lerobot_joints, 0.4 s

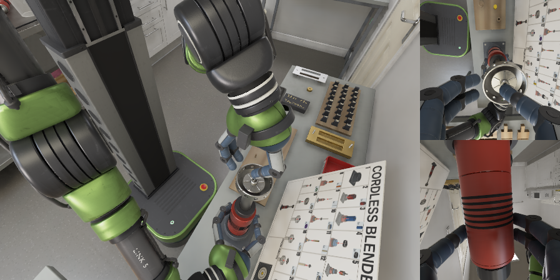R joints 13 22 28 -89 80 -45, 478 -82 899, -32 94 -14, -95 -32 -1, 53, tips 0 -35 145, 12 35 147, -12 35 146. L joints -45 13 114 -28 -96 -144, 452 -76 1110, 0 0 -100, 100 2 0, 25, tips 0 21 145, 12 -21 146, -12 -21 147. Torso joints 772. Base. Camera 521 -265 1434, -38 47 -79, 78 63 0
{"right_j1.pos": 13.0, "right_j2.pos": 21.9, "right_j3.pos": 27.8, "right_j4.pos": -89.0, "right_j5.pos": 79.8, "right_j6.pos": -45.5, "right_grip.pos": 42, "right_thumb_x.pos": 0.0, "right_thumb_y.pos": -35.4, "right_thumb_z.pos": 145.1, "right_index_x.pos": 11.5, "right_index_y.pos": 35.2, "right_index_z.pos": 146.6, "right_middle_x.pos": -11.5, "right_middle_y.pos": 35.0, "right_middle_z.pos": 146.5, "left_j1.pos": -44.8, "left_j2.pos": 13.4, "left_j3.pos": 113.5, "left_j4.pos": -27.7, "left_j5.pos": -95.5, "left_j6.pos": -144.4, "left_grip.pos": 20, "left_thumb_x.pos": 0.0, "left_thumb_y.pos": 21.2, "left_thumb_z.pos": 144.7, "left_index_x.pos": 11.5, "left_index_y.pos": -21.2, "left_index_z.pos": 146.5, "left_middle_x.pos": -11.5, "left_middle_y.pos": -21.3, "left_middle_z.pos": 146.6, "t1.pos": 772.3, "forward.pos": 0.0, "left.pos": 0.0, "turn_left.pos": 0.0}

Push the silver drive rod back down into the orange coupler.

{"right_j1.pos": 13.0, "right_j2.pos": 22.1, "right_j3.pos": 27.4, "right_j4.pos": -89.0, "right_j5.pos": 79.8, "right_j6.pos": -45.6, "right_grip.pos": 30, "right_thumb_x.pos": 0.0, "right_thumb_y.pos": -19.3, "right_thumb_z.pos": 141.5, "right_index_x.pos": 11.5, "right_index_y.pos": 19.9, "right_index_z.pos": 143.8, "right_middle_x.pos": -11.5, "right_middle_y.pos": 19.9, "right_middle_z.pos": 143.6, "left_j1.pos": -44.8, "left_j2.pos": 13.7, "left_j3.pos": 113.7, "left_j4.pos": -27.7, "left_j5.pos": -96.1, "left_j6.pos": -144.7, "left_grip.pos": 23, "left_thumb_x.pos": 0.0, "left_thumb_y.pos": 23.5, "left_thumb_z.pos": 145.8, "left_index_x.pos": 11.5, "left_index_y.pos": -21.5, "left_index_z.pos": 146.5, "left_middle_x.pos": -11.5, "left_middle_y.pos": -21.4, "left_middle_z.pos": 146.5, "t1.pos": 772.2, "forward.pos": -0.2, "left.pos": 0.0, "turn_left.pos": 0.0}
